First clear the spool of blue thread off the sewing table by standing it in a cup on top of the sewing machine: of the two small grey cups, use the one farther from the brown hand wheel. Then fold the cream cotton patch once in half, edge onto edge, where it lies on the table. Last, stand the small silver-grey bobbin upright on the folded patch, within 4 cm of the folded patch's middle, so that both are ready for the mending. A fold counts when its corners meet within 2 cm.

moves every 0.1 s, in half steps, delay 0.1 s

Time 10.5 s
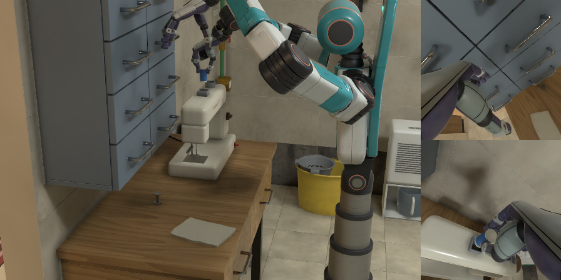C521 R493631790500600500411500545020t515529622i524563623m507565622r492529565l483531557e581608822 L484581658500600500597500476093t515510622i521397619m504395623r487394619l472398598e544582595

R501502511e507500504 L500500498
Re500502500
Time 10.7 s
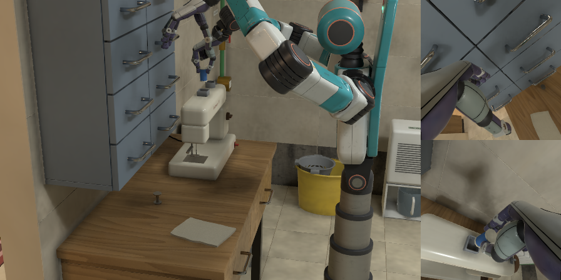C521 R493632791500600500411500545020t515529622i524563623m507565622r492529565l483531557e582608823 L484581658500600500597500476093t515510622i521397619m504395623r487394619l472398598e544582595

hold
hold
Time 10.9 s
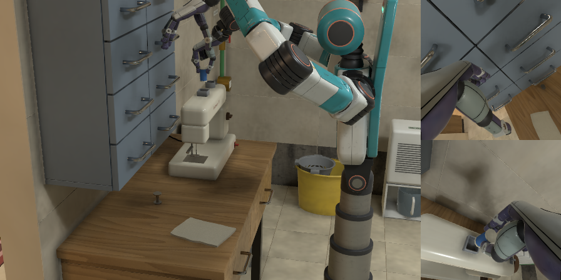C521 R493632791500600500411500545020t515529622i524563623m507565622r492529565l483531557e582608823 L484582658500600500597500476093t515510622i521397619m504395623r487394619l472398598e544582596

R500508498
R500522498
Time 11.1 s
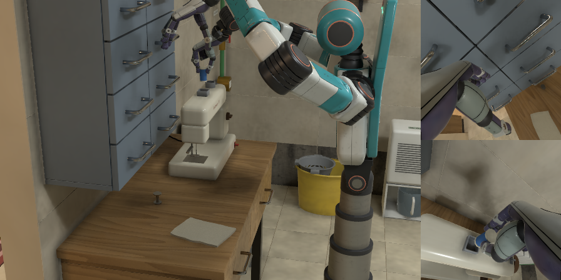C521 R493632791500600500411500545020t515529622i524563623m507565622r492529565l483531557e582609823 L484581658500600500597500476093t515510622i521397619m504395623r487394619l472398598e544582596

R500530500
R498530500
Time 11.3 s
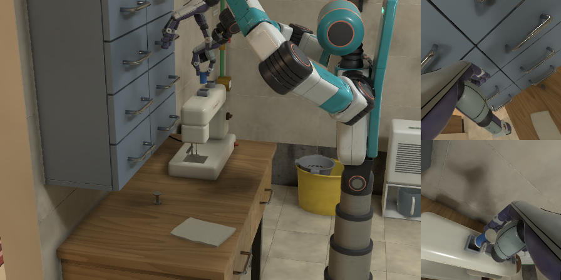C521 R493636791500600500411500545020t515529622i524563623m507565622r492529565l483531557e582610823 L484581658500600500597500476093t515510622i521397619m504395623r487394619l472399598e544582596

R500526500
R502520500
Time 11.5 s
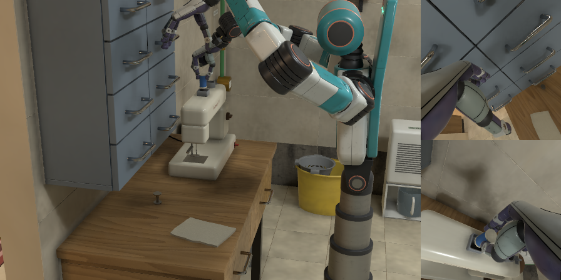C521 R492639791500600500411500545020t515529622i524563623m507565622r492529565l483531557e582611824 L484581658500600500597500476093t515510622i521397619m504395623r487394619l472398598e544582596

R502518500
R500518500
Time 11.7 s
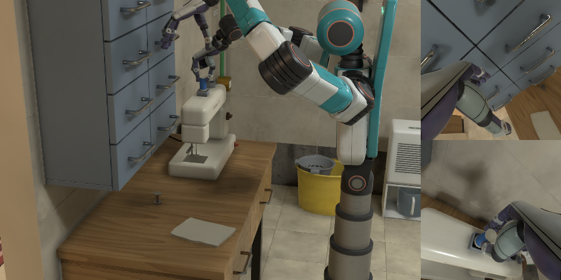C521 R493641791500600500411500545020t515529622i524563623m507565622r492529565l483531557e583612824 L484581658500600500597500476093t515510622i521397619m504395623r487394619l472398598e544582596

R500516500
R500514500
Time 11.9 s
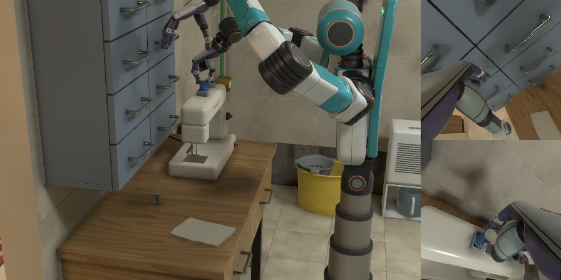C521 R492643791500600500411500545020t515529622i524563623m507565622r492529565l483531557e583613824 L484581658500600500597500476093t515510622i521397619m504395623r487394619l472398598e544582596

R502508500
hold
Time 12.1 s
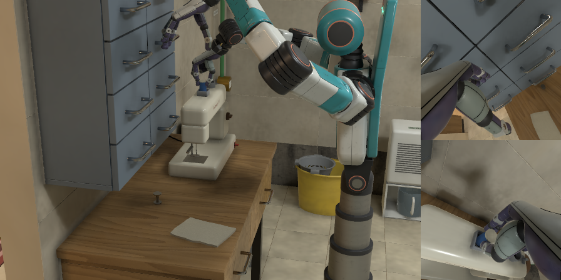C521 R492644791500600500411500545020t515529622i524563623m507565622r492529565l483531557e583614824 L484581658500600500597500476093t515510622i521397619m504395623r487394619l472399598e544582596

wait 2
Lt500486500i500510503m500511501r499498499l500507504
Lt498485502i500513503m500514501r499508502l496508504
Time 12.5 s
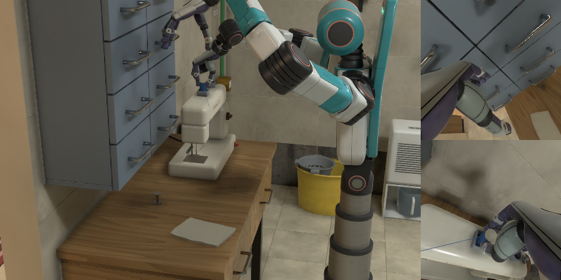C521 R493644791500600500411500545020t515529622i524563623m507565622r492529565l483531557e583614824 L484581658500600500597500476093t515509622i521397619m504395623r487394619l472399598e544582596

Lt497471503i500513503m499513501r497514504l497511505
Lt499472502i500509502m499514500r496514503l497512504
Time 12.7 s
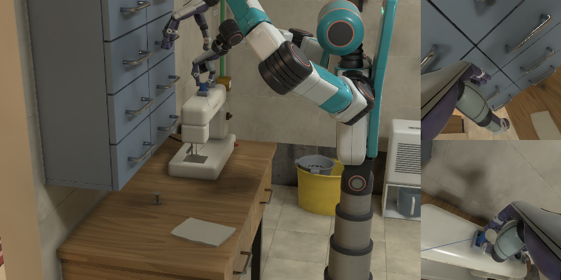C521 R493644791500600500411500545020t515529622i524563623m507565622r492529565l483531557e583614824 L484581658500600500597500476076t514497623i521407622m504406624r487398620l469405602e544582596

Lt500479500m500514499r497514502l498512504
Lt501490500m501514499r500514501l499512503
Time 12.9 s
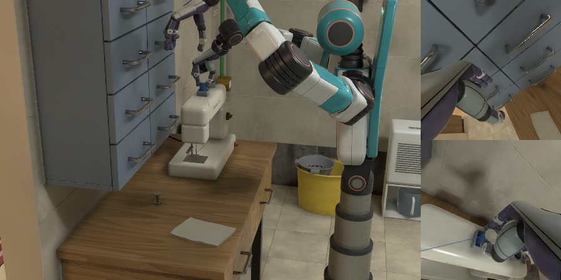C521 R493644791500600500411500545020t515529622i524563623m507565622r492529565l483531557e583614824 L484581658500600500597500476051t513479625i521412623m503413624r484408623l468413605e544582596

Lt500496500m501513498r501514501l499512502
Lt500497499i500499500m501513497r502514500l501512501
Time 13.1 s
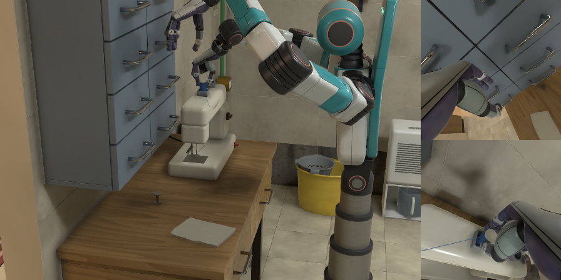C521 R493644791500600500411500545020t515529622i524563623m507565622r492529565l483531557e583614824 L484581658500600500597500476041t513474625i521413623m504422623r484416623l467420607e544582596

Lm500513496r502514499l502511501
Lt501496499m500513496r502514498l504511500
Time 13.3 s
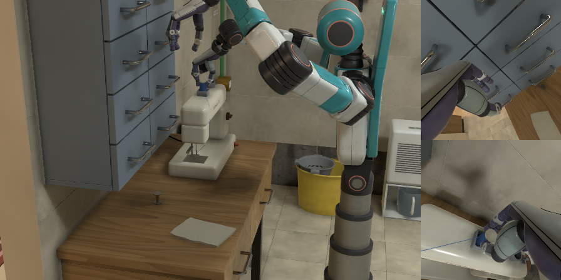C521 R493644791500600500411500545020t515529622i524563623m507565622r492529565l483531557e583614824 L484581658500600500597500476035t513471624i521413623m504431621r485425623l467428607e544582596

Lt502494498m500512495r502513497l504510499
Lm501512494r502513497l505510499
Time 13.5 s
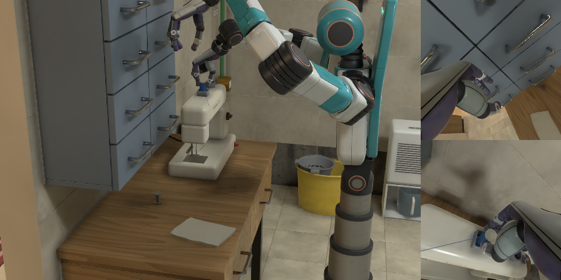C521 R493644791500600500411500545020t515529622i524563623m507565622r492529565l483531557e583614824 L484581658500600500597500476029t514470624i521412623m504439619r486434622l470434608e544582596

Rt501512497i499495499m499495499 Lm501511494r502513496l504510498
Rt500504499i500498500m500498500r500500499 Lm500511493r501513495l504510497
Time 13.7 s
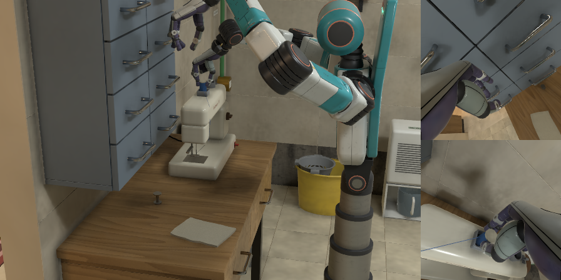C521 R493644791500600500411500545020t515529622i524563623m507565622r492529565l483531557e583614824 L484581658500600500597500476021t515466622i521412623m505446615r487442620l472440607e544582596

Rt500499500i500501500m500501500r500500501 Lm500510492r501512494l504510497
Rr499500500 Lm500510492r502512494l504510496
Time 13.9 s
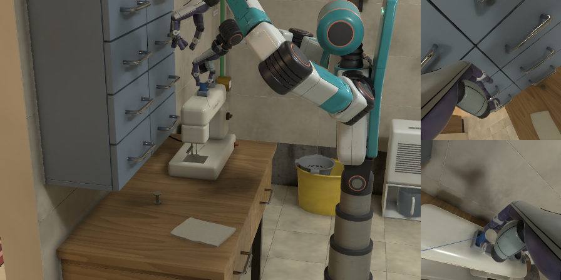C521 R493644791500600500411500545022t515528622i524563623m506565623r492529565l483531557e583614824 L484581658500600500597500476017t515465622i521412623m504453611r488450617l475447605e544582596

Ri500501500m500501499r500500499 Lm501509491r502511493l504509495
Rt500499500i500501500m500501500r500500499 Lm500509491r501511493l504509495
